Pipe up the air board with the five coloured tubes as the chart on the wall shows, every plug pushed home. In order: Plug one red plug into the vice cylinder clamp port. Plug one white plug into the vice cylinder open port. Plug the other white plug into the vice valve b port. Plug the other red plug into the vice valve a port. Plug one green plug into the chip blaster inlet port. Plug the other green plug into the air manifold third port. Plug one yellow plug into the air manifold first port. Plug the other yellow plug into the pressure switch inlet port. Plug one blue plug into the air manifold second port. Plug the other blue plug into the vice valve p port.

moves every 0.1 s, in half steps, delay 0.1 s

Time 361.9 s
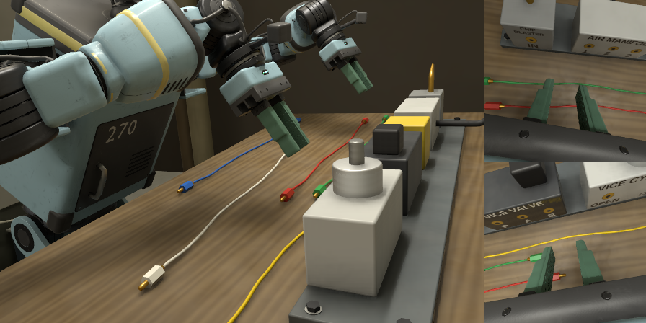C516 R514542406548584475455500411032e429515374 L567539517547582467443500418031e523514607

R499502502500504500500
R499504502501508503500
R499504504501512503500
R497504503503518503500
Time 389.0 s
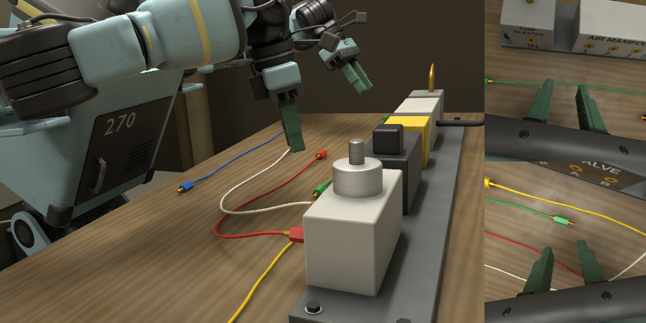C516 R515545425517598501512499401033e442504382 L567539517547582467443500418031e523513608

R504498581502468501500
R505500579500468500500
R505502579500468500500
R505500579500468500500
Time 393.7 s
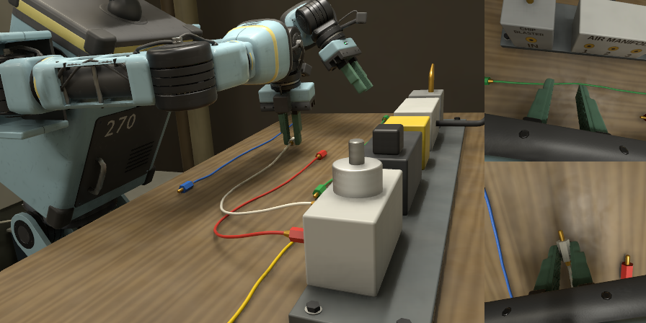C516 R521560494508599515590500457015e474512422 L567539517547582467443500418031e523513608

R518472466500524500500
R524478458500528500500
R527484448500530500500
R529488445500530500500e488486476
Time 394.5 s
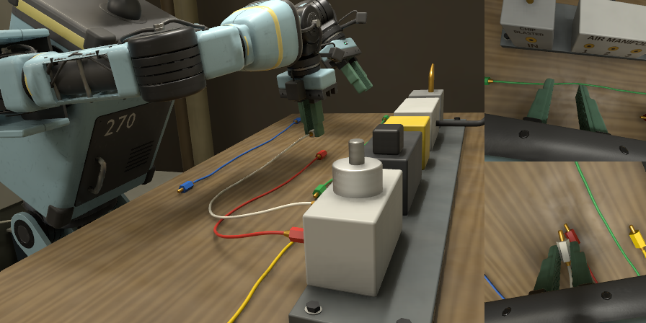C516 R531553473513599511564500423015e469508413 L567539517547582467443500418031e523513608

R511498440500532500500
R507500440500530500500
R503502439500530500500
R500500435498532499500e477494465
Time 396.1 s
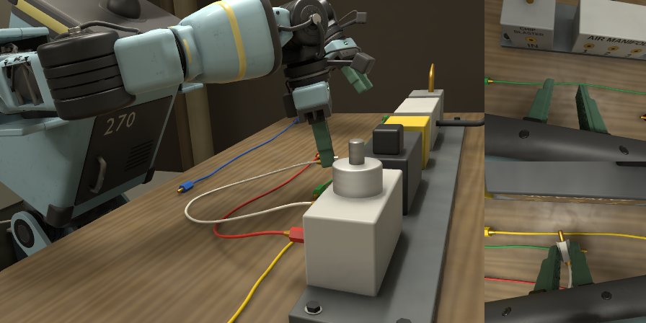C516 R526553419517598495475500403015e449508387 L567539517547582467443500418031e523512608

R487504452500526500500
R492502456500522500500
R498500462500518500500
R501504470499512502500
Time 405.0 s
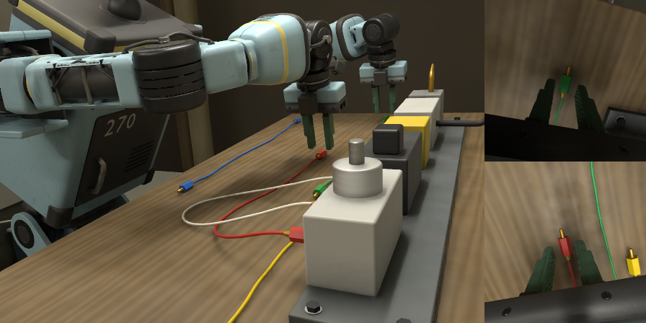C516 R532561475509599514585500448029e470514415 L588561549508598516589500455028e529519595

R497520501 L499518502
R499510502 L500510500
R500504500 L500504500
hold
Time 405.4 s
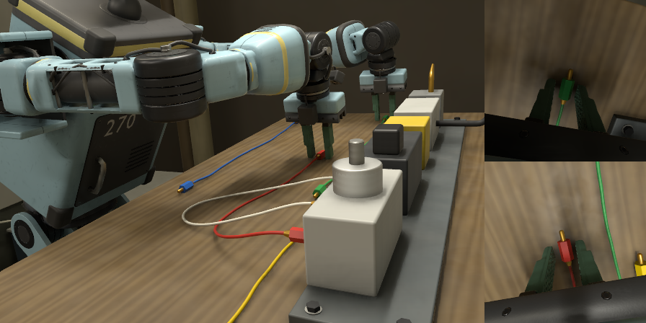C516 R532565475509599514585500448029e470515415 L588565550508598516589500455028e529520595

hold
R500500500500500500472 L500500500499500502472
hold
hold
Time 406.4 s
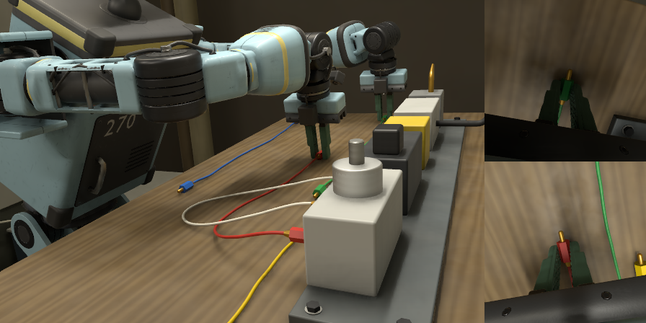C516 R532565475509599514585500447015e470515415 L588564550508598515589500455015e529520595

R507474494500508500500 L500470504501512498500
R508468490500514500500 L501466507501518498500
R510466485500520500500 L503468510500522500500
R510474476500524500500e495478491 L504474510499526502500
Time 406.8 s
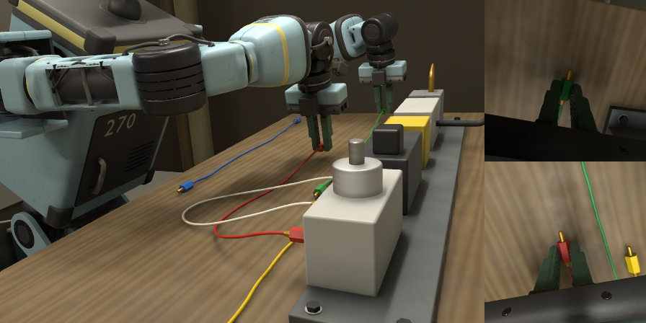C516 R533559473510599514580500440015e470512415 L588558551510598515584500445015e528517597

R510482470500526500500 L504482510502530501500
R511486463500528500500 L503488508502532501500
R508490460500530500500 L501494507500532500500
R506490459500530500500 L501494509500532500500
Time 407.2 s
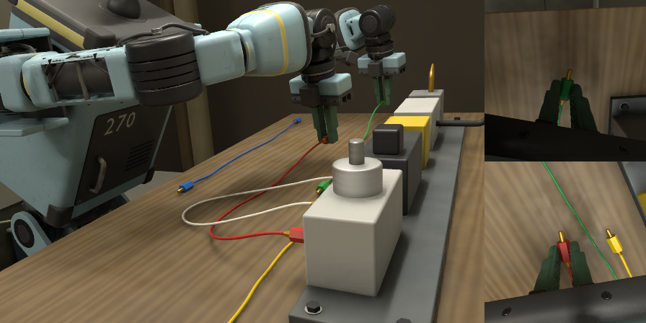C516 R536555466513599511567500425015e468509411 L589554553512598513569501428015e527516599

R503494456500530500500 L501494509500534500500
R502496458500530500500 L502494505500534500500
R500496457500530500500 L502496505500532500500
R499498461498528499500 L501498503500532500500
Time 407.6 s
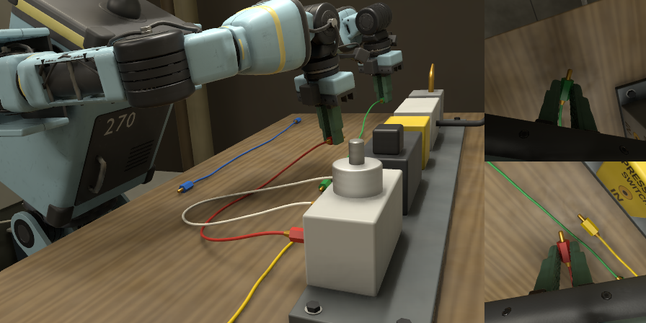C516 R536554457515598508548500412015e466509407 L589553554515598509549500413015e526515602

R496500462498528499500 L500500500500532500500
R493500465500528500500e487492480 L499500497500532500500
R493500463500530500500 L498500495500534500500e496494509
R493498463500530500500 L497500490500534500500
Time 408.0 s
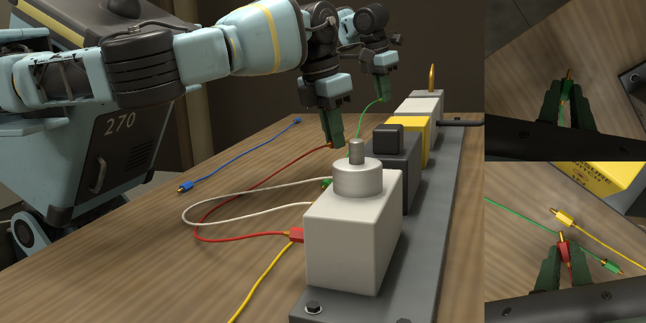C516 R535553450517598505531499405015e463508403 L589553554517598506530501404015e525516603

R492500462500530500500 L496498488499532502500
R490498461500530500500 L495500485499532502500
R490500461499528502500 L492502482500532500500
R490500459499528502500 L491500479500534500500
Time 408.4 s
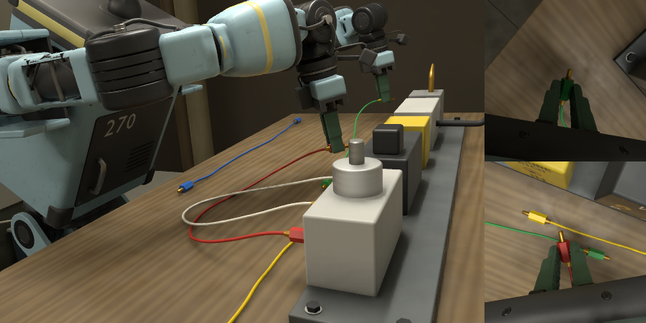C516 R533553440517598500505499400015e459507398 L588553551517598501502500400015e525515604

R490500459500530500500 L490500477500534500500
R490500459500530500500e482494480 L489500470500532500500
R490502459500530500500 L486502460500532500500e507498488
R490502459500528500500 L486500445500530500500
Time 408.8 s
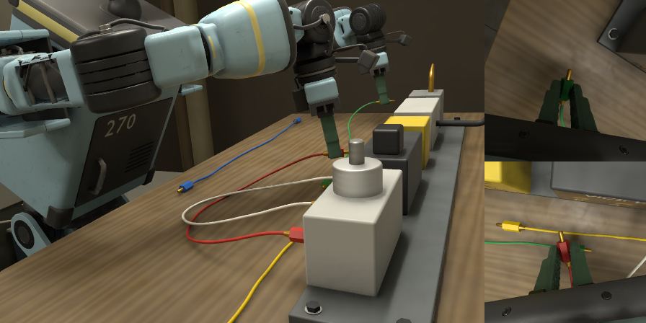C516 R532553433517599497486499401015e457507395 L586553546517598497480500402015e525516603

R490500461500528500500 L488498433498526499500
R490508461500526500500 L488508435500520500500
R496502466500522500500 L493506443500516500500
R500500472500518500500 L501504455500512500500
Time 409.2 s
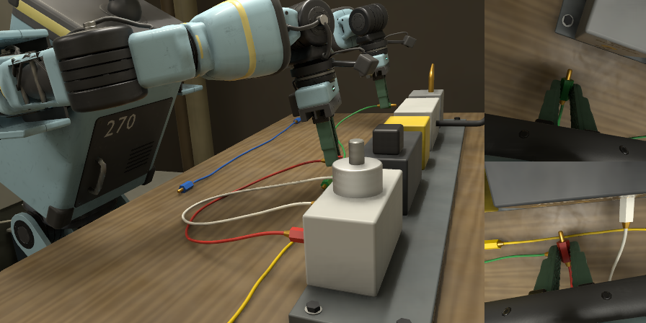C516 R529554423516598493464500407015e453507391 L583553532517598493460501408015e529516595

R503500475500514500500 L506502468500508500500
R504500480500508500500 L506502479
R503502488500504500500 L505502487
R502500494 L504500495
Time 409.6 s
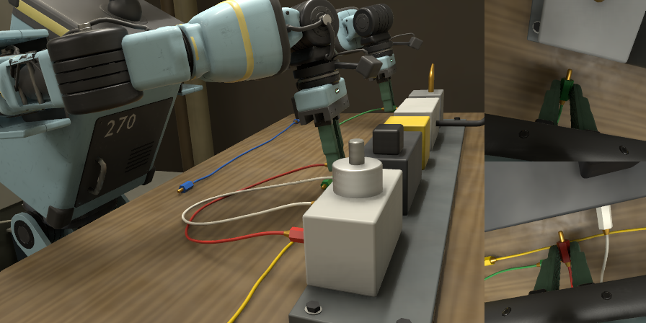C516 R530554418515599492456500410015e452507390 L584554525516598493455501411015e531516590

L503500499
hold
hold
R504502500
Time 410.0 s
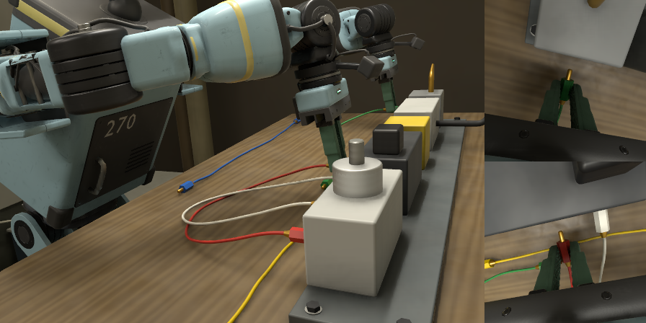C516 R530554418515599492455500411015e452507390 L584554525516598493455501411015e531516590

R508502497
R509502495
R509500495
R509500495
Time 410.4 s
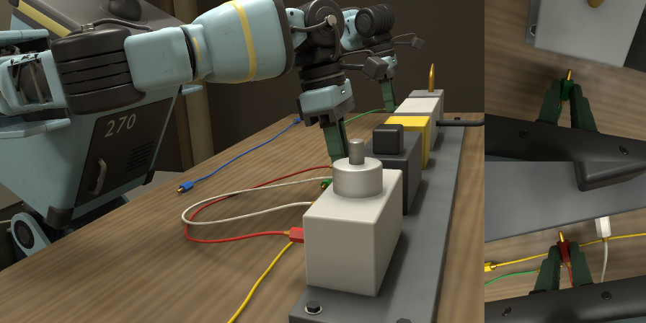C516 R532554417515599492455500410015e453507391 L584554525516598493455501411015e531516590

R509500495
R507500494
R506500496
R508500497
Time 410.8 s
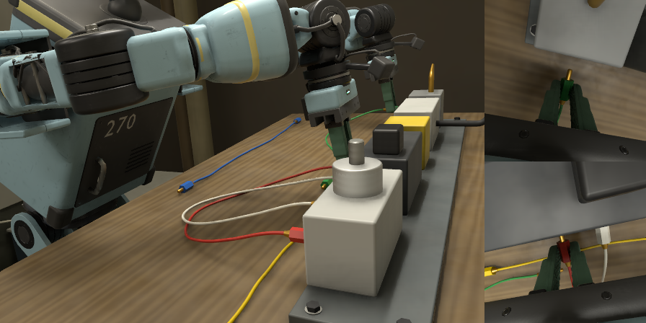C516 R534554416515599492455500411015e454507392 L584554525516598493455501411015e531516590

R510500497
R510498496
R510498496
R510500496
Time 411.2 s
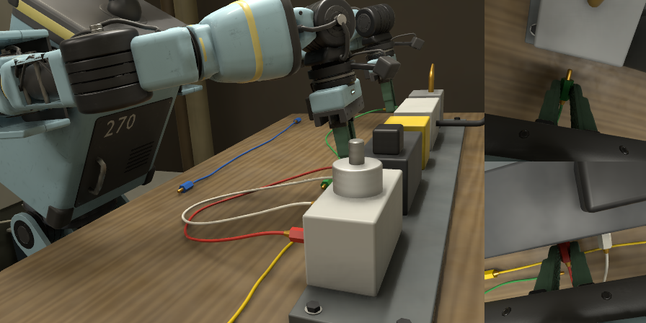C516 R535554416515599492455499411015e455507393 L584554525516598493455501411015e531516590

R510500496
R511500494
R514500493
hold
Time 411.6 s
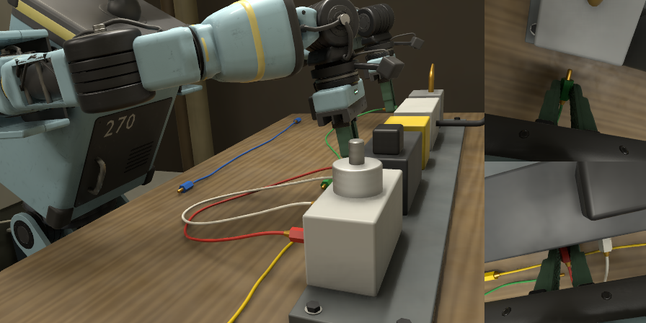C516 R536554415514599492455499410015e456507394 L584554525516598492455501411015e531516590

hold
R503500499
R500500500
R497500501
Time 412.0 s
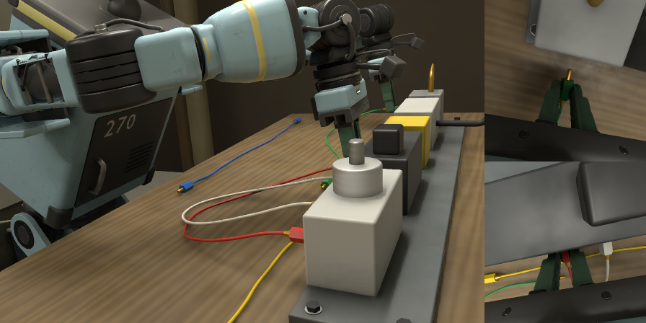C516 R537554415515599492455500411015e456507394 L584554525516598493455501411015e531516590

R497500503
hold
hold
R497500503500500500518
hold
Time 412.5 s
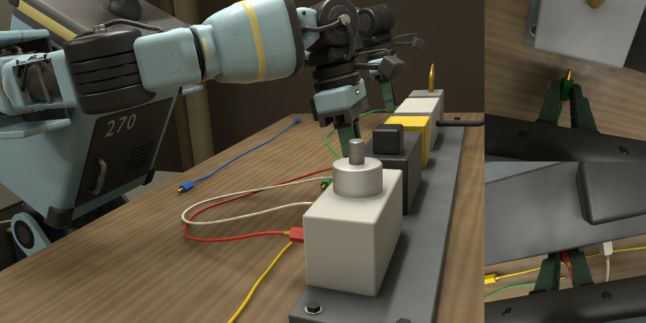C516 R537554415516598492455500411016e455507393 L584554525516598493455501411015e531516590

hold
hold
hold
hold
L503500497
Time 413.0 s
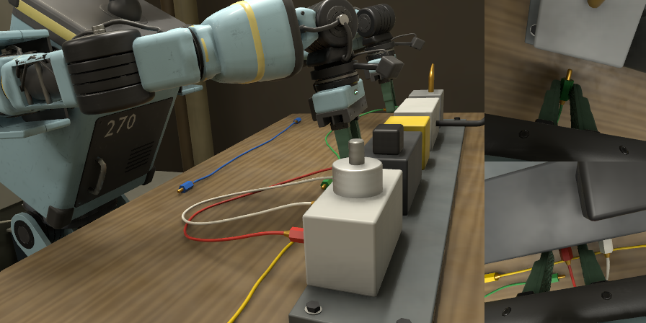C516 R536555415516598492455500411033e455507393 L584554525516598493455501411015e531516590

L507498494
L509498493
L509500493
L511500494
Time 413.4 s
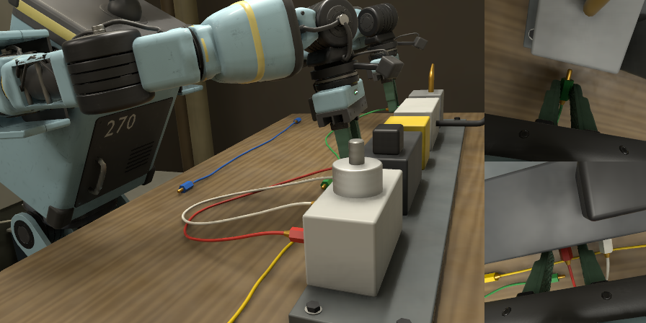C516 R536554415516598492455500411033e455507393 L586554524516598493455500411015e532516588

L511498494
L509498495
L508500497
L508500497
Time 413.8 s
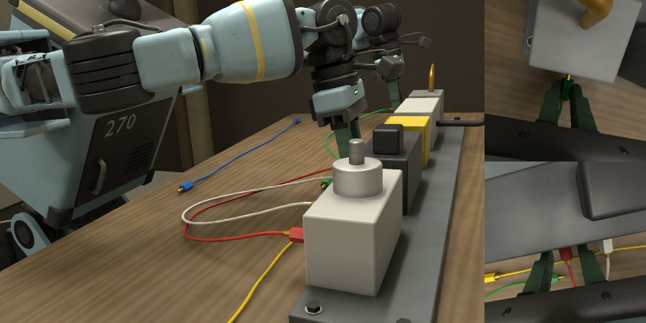C516 R536554415516598492455500411033e455507393 L588554523516598493455501411015e532516586

L509498495
L509498493
L509498493
L509498493
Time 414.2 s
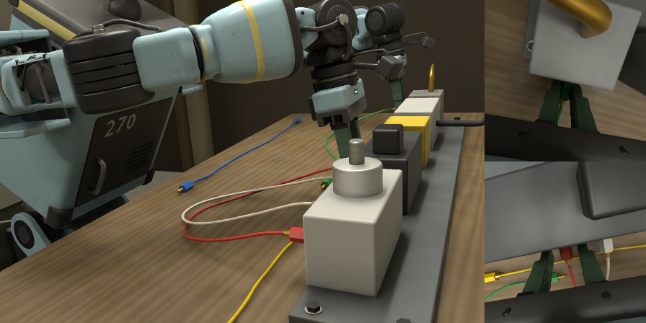C516 R536554415516598492455500411033e455507393 L589554522515599493455501410015e533516584

L509498493
L512498492
L512498492
hold
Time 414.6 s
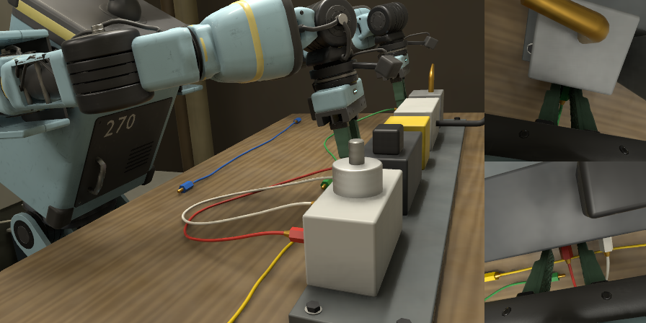C516 R536554415516598492455500411033e455507393 L591554522515599493455501410015e533516582

hold
L503498497
L499498497
hold
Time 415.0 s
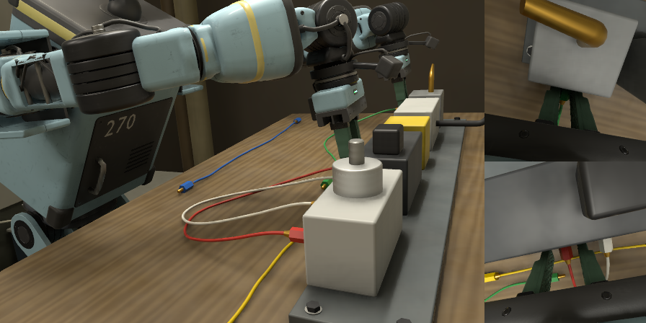C516 R536554415516598492455500411033e455507393 L591554522516599493455501410015e533516583

L496498499498502499500
hold
hold
L496498499500500500518
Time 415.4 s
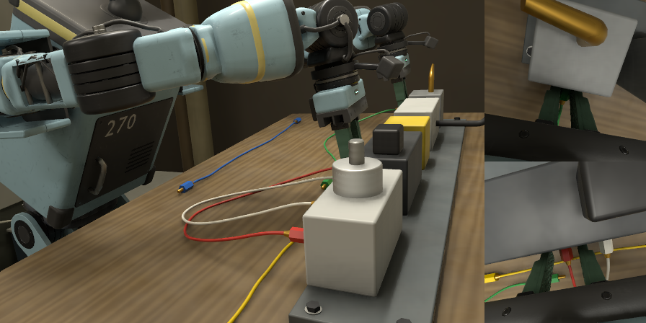C516 R536555415516598492455500411033e455507393 L591554522516598493455501411015e533516583

hold
hold
hold
hold
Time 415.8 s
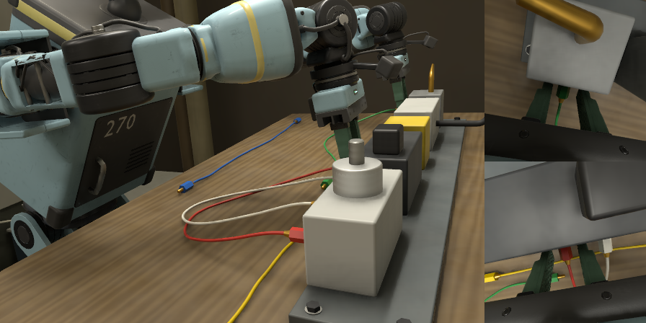C516 R536554415516598492455500411033e455507393 L590554521516598493455501411033e533516583

hold
hold
R500496500 L497494501e499490502
R499492502 L495486502
R497486503 L492474503500502500500
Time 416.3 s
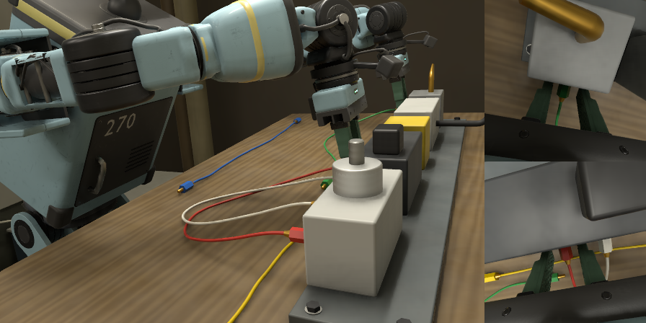C516 R536553415516598492455500411033e455506393 L590552522516598492455501411033e533514584

R493482501 L487468506499504502500
R491472501500504500500 L478462502500510500500
R487468501500506500500 L467468495500516500500
R480468501502508501500 L457478474500524500500
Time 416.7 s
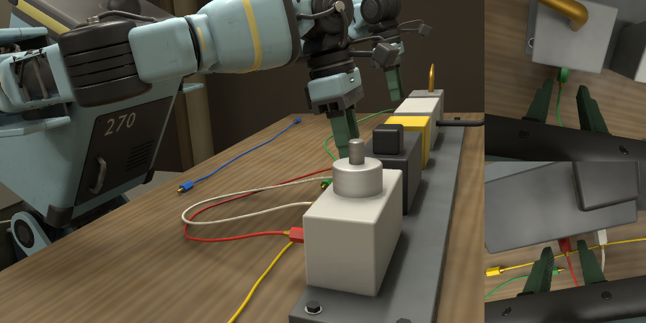C516 R534548416516598491453500412033e454504392 L585545522515598491449500414033e532512586

R473472493502512501500 L450490452500530500500
R470480484500516500500 L448496436500532500500
R469488477499518502500 L448496432500532500500e508494469
R470492473499520502500 L447496433502532501500
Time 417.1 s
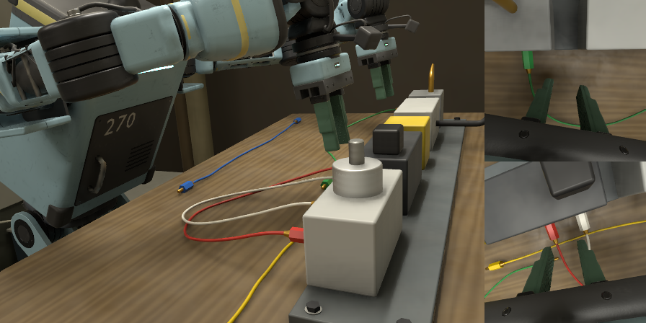C516 R528544413514599490444500417033e450502389 L574543509513598488430501428033e533512582

R471492471500520500500e472490478 L447498433501534503500
R469490470500518500500 L450498432499534502500
R467494469500518500500 L453500434500532500500e506498457
R470492468500518500500 L454498432498532499500
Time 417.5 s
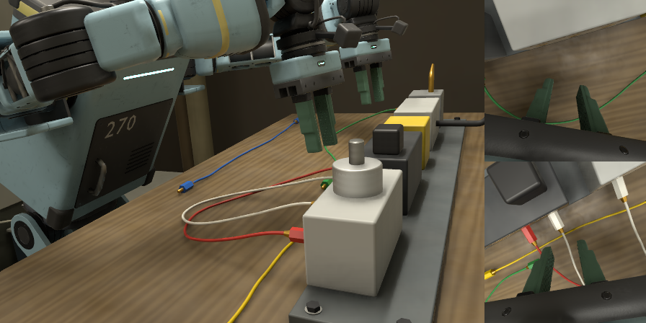C516 R521542406513598488432500426033e444501384 L563543495510598486415501448033e535512573

R469496470500518500500 L455500430500532500500
R471496471500518500500 L457500431500532500500
R469498470500518500500 L459498432500532500500
R468498472500518500500 L460500432499534502500
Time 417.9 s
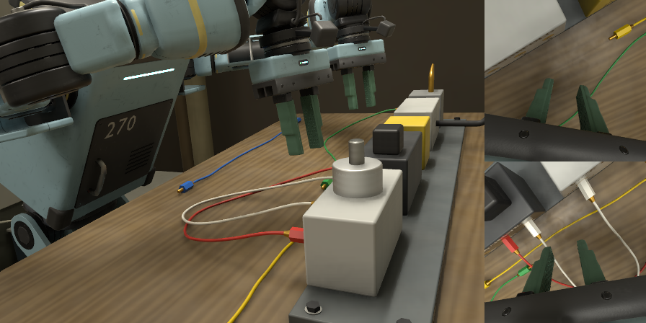C516 R515541400511598486423500436033e438501380 L554543480506598484405501470033e536512561

R468498472500520500500 L463502431499534502500e493494441
R467498474499520502500 L461508430500532500500
R467500474501518503500 L459510430498532499500
R467504476502518501500 L461516430500532500500
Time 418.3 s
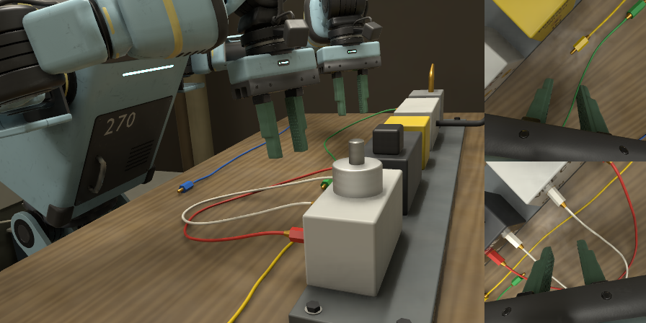C516 R507541394508599485415499448033e431501376 L545544465501598483400500495033e534512548

R469498475500518500500 L464510429500532500500
R467500474500518500500 L461512430500532500500
R466500473500518500500 L462514433498532499500
R465500475500518500500 L462516433498532499500e475496438
